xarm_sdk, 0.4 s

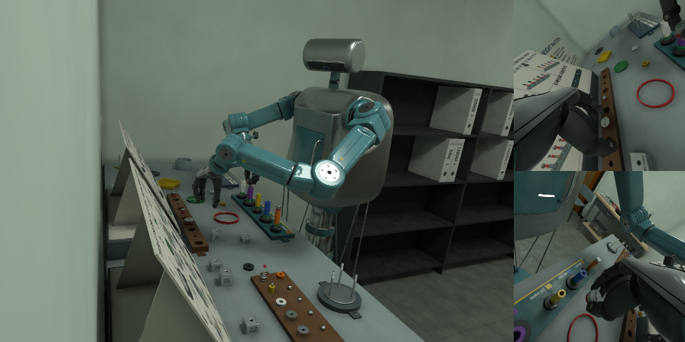R 349 10 152, 0 0 -100, -14 99 0, 18, tips 15 29 124, 24 62 126, 6 61 125. L 536 112 118, -2 -1 -100, -41 91 0, 53, tips 15 -13 125, 24 -81 125, 6 -81 125. Base. Camera 837 1117 514, -40 -88 -26, -91 39 10
right.set_servo_cartesian([348.9, 10.1, 151.8, -179.8, 0.1, -172.0])
right.set_gripper_position(158)
right.move_thumb(15.1, 28.9, 124.3)
right.move_index(24.4, 62.1, 125.9)
right.move_middle(5.8, 61.3, 124.9)
left.set_servo_cartesian([536.0, 111.7, 117.8, 179.9, -0.9, -156.0])
left.set_gripper_position(471)
left.move_thumb(15.4, -12.6, 124.6)
left.move_index(23.9, -80.7, 125.5)
left.move_middle(6.1, -80.9, 125.1)
base.move(0.0, 0.0, 0.0)

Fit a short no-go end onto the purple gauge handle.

right.set_servo_cartesian([306.2, 72.9, 142.1, -180.2, -0.1, -165.3])
right.set_gripper_position(25)
right.move_thumb(17.8, 46.8, 119.2)
right.move_index(22.4, 51.1, 122.8)
right.move_middle(5.6, 54.0, 122.0)
left.set_servo_cartesian([581.5, 67.7, 88.3, 180.0, -0.2, -150.1])
left.set_gripper_position(477)
left.move_thumb(15.5, -12.7, 124.6)
left.move_index(24.4, -81.0, 125.4)
left.move_middle(6.1, -80.6, 125.0)
